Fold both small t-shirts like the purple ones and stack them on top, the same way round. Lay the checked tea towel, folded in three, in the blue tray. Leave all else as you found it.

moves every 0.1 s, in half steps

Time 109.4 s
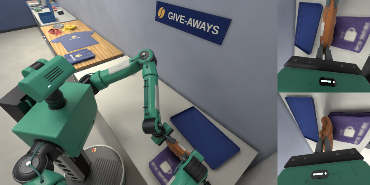C544 R563686322525583549432552448007e478661238 L543686348554583512432552448007e509604427

R477514483502500497500 L478514486502500497500
R474518481505500496500 L476518482503500495500
R474522478505500496500 L472524480503500495500
R472524480502500497500 L471528479503500495500
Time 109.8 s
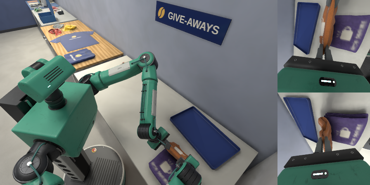C544 R558691318527582551433554449007e472664232 L538691344557581513434555449007e510606420

R473526483502500497500 L472528480
R475526484503500495500 L473526483502500497500
R475526484503500495500 L472526484503500495500e501510461
R474526481502500497500 L472526484e500510460
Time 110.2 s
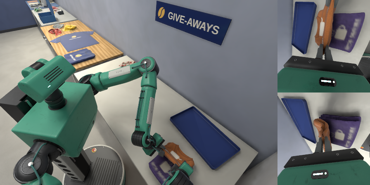C544 R553697314529580553435557450007e466668227 L533697339559579515435557450007e511608412

R472526480504500498500 L473528483504500498500
R473526483504500498500 L475528484504500498500
R477528483502500497500 L476530485502500497500
R479532484502500497500 L477530488502500497500
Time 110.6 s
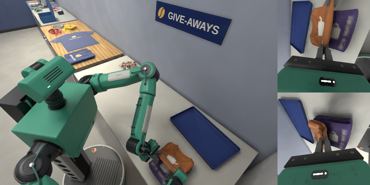C544 R547703310531578554436559451007e459672222 L528703335560578516436560451007e511612404

R478532486503500495500 L477532488502500497500
R477530488 L478532486503500495500
R479530489502500497500 L478532486
R479532489503500495500 L480530490503500495500
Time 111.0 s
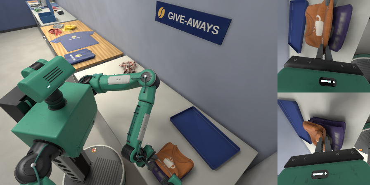C544 R543710307533576556438562452007e453675218 L523711332562576518438562452007e511617396

R480532490503500495500 L484532492503500495500e496522462
R482530491505500496500 L483532489503500495500
R485526493503500495500 L487524491502500497500
R489520495502500497500 L490518494
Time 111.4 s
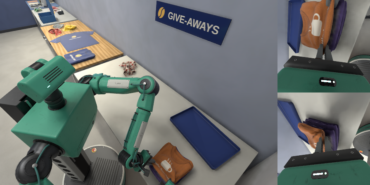C544 R540717304535574558440565454007e446678216 L520718329565573520440565454007e510621389

R494510498 L495510497501502498500
hold
L497500501500500500500
hold
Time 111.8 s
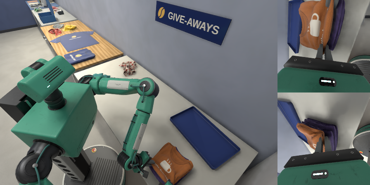C544 R539719304536573558440566454007e445679215 L519719329566573520441566455007e510622387

R499500502500500500524 L497500501499500502525
R499498502 L497498501
R500496504 L499496502
R498500503 L499496502
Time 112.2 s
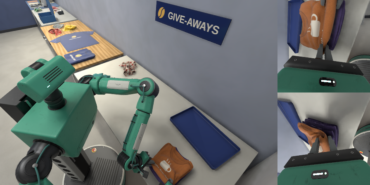C544 R539718304536573558440566454031e446679215 L519719329565573520440566454012e510622387

R499496502 L499496502
hold
hold
R498498503
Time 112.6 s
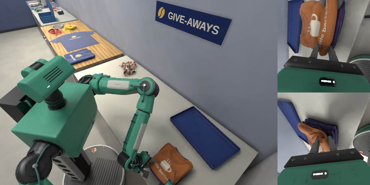C544 R539718304536573558440566454031e446679215 L519719329565573520440566454032e510622387

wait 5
L498498503
hold
hold
hold
R492496497 L494496498
R485494490499500502500 L485494493
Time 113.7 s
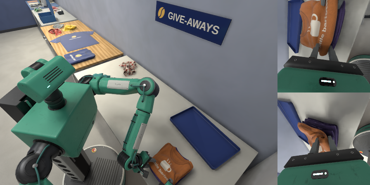C544 R539718304536573558440566454031e445679215 L519718329565573520440566454032e510622387

R478486486 L475486487
R475478484 L470480483497500501500
R475474484499500502500 L474474486
R477468488496500502500 L480470487498500503500
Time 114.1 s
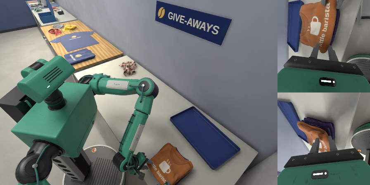C544 R534714300535574558440565453031e441676212 L514715325565574519440565454032e509621385

R480458487492500509500 L483460486494500510500e499478513
R479450489488500516500 L484450488488500516500
R484442492484500521500 L487442491483500520500
R489438495483500523500 L489440495483500523500
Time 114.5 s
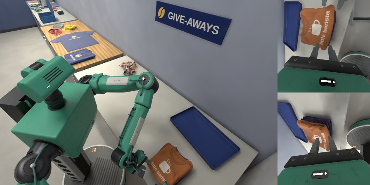C544 R530704297527582551433554449031e443670211 L510705322557581513433554449032e510616391

R498438503480500523500 L498438499483500523500
R506444509480500523500 L508442505480500523500
R519446519482498524500e576456544 L518444516480500523500e513494587
R527446524482498524500 L525444523482500524500e509496589
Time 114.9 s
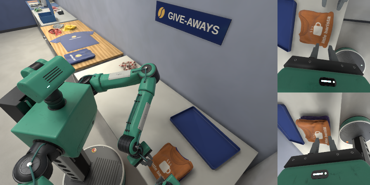C544 R531692298511591540426534443031e456661217 L512692323541591501426535443032e512613408

R525454523483500520500 L525454523485500519500
R521468518487500513500 L521468518489500514500
R511482509494500506500 L509484508
R502492504
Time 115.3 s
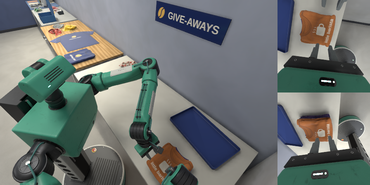C544 R536685302501595531423521440031e467655225 L517685327531595493422521441032e513613420

hold
R499498502500500500500
hold
hold
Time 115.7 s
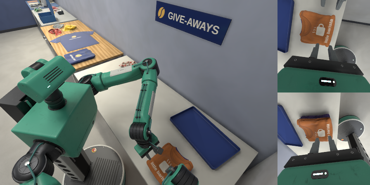C544 R536685302501595531423520440031e468654225 L517685326531595494422522441032e513613420

B498504504
B494510511
R496498507 B490518519
B486525527
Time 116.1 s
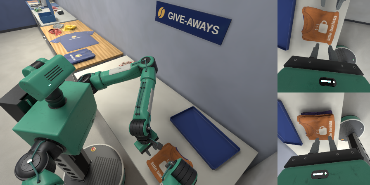C544 R537685310500595532425521438031e470655232 L516685334531595495424522438032e510613428

B482532535
B479537541
B475543548
B472548554
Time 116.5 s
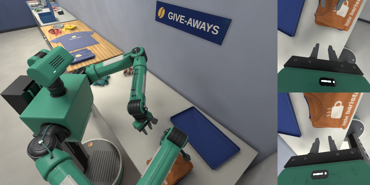C544 R535685345496595531433521429031e479655260 L512685367532595499432522430032e494613459

B469552559
B466555562
B465558565
B464560568
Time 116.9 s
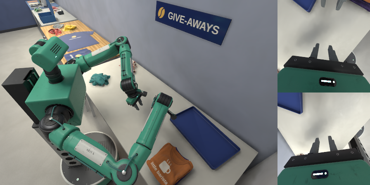C544 R524685398490595530447520418031e485655303 L498685414532595504446522418032e463613501

B463561569
B463560567
B464559567
B465557565
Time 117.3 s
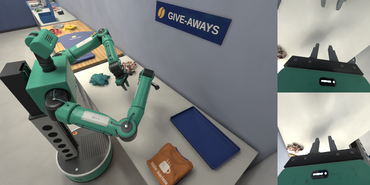C544 R502685452485595527465520409031e482655351 L472685463530595510464521409032e421613541

L498498499 B466555563
B469551557
B473547552
B476543547
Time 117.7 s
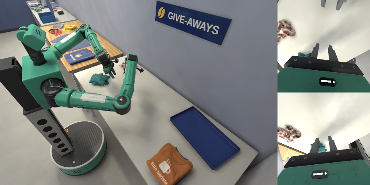C544 R473685494480595524482520404031e472655391 L442685500528595516481521404032e378613567

B479537541
B483530534
B486524527
B490516518
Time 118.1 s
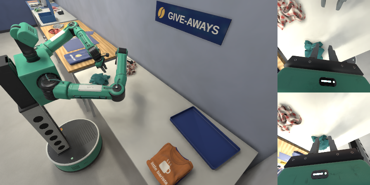C544 R453685517478595521492520402031e463655414 L422685520526595518491521403032e351613580

B495509510
hold
hold
hold
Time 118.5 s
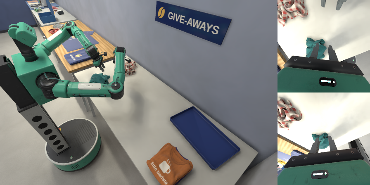C544 R450685521477595521494520402031e461655418 L419685522526595519493521403032e346613581

hold
hold
L496498500498500499500
hold
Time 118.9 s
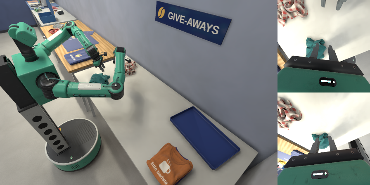C544 R450685520477595521494521402031e461655418 L418685522526595519493521403032e346613582

hold
L497498501
hold
R496498500499496497508 L491498504499502502508
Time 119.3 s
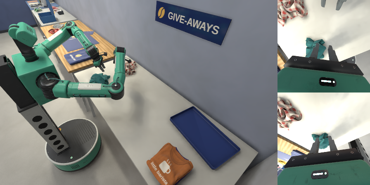C544 R450685520477595521494520402035e461655418 L418685522526595518493521402032e346613582

R493500496498490496500 L481500511498506503500
R490504494497484493500 L469502523496512507500
R485506493495476490500 L457502530495516511500
R483508494494470487500 L451502533494520513500
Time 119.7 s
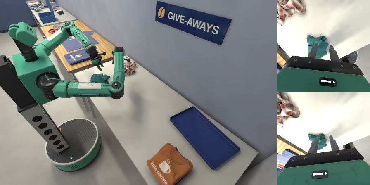C544 R448687519481597516510518402039e461654419 L412685527521597513482517403040e340615587

R483510494495468485500 L451504533494520513500
R483510494494468484500 L452508534496520514500e458512532
R479510496493468486500 L449510531496520514500
R476510497494468487500 L449508531494520513500
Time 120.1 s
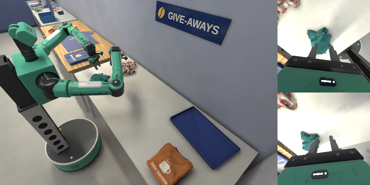C544 R444689518488599507534511407039e461653423 L401687534513599507466511407040e330618595

R475512498494468487500 L451510533494520513500
R477512499493468486500 L452510534495522516500
R478512498494468487500 L453512529495522516500
R478512498496468488500 L456512529495520511500
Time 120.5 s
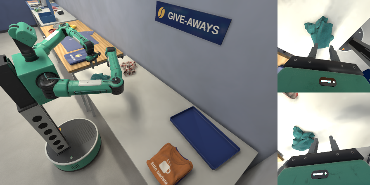C544 R440692518497600501557503418039e461652427 L391690541503600501450502413040e321622600

R475514498496466491500 L458512528497516508500e459510519
R475514503498466496500 L461512527500514504500
R471516505500466500500 L459512526501514503500
R470518507500466500500 L461514525500514500500
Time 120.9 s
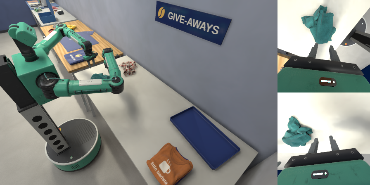C544 R434696519500600500576500435039e460653430 L383693547500600500441500419040e312625604

R469518508500464500500 L461516525500514500500
R465518511500464500500 L463520524500512500500
R464520512500466500500 L464524522500512500500
R463524514500466500500 L464526522500512500500
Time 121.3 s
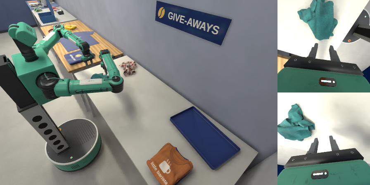C544 R427701522500600500591500457039e459655435 L375698553501600500433500426040e302629608

R461524516500464500500 L464526522500514500500
R464522515500468500500 L469524518500512500500e468510506
R473516513500476500500 L475520513502508501500
R483510508502484501500 L484512506502506501500
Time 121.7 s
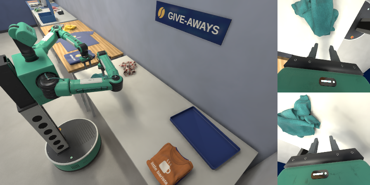C544 R420705525500600500598499478039e458658440 L369703557500600500427500431040e295631609

R493504503502492501500
R499500497
hold
hold
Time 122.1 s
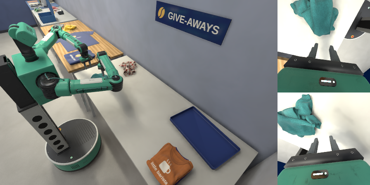C544 R420706525500600500598500480039e457658441 L369704557500600500427500432040e294632610

R498500522500502500532 L498506496500500500492
R494502551 L497514493500498500500
R489502581501502498500 L498524492500496500494
R486502596501504498500 L499528490500496500500
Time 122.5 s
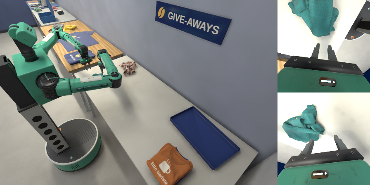C544 R418706538500600500598500478071e454658450 L369708556500600500428500430028e295633610

R485508595500506500500 L497530486500496500500
R486516581 L494530487501496498500
R486518562501504498500 L497532486501496498500
R484518547 L497532486
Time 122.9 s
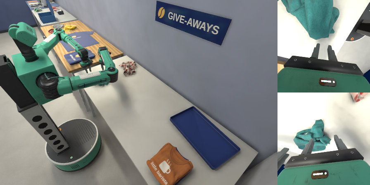C544 R416710555500600499597499475071e446659466 L368715554501600500430500428028e297637610

R484526540 L496534488500498500500
R487538535 L496534488
R490548527 L498534489
R491552518 L499534490e515512498
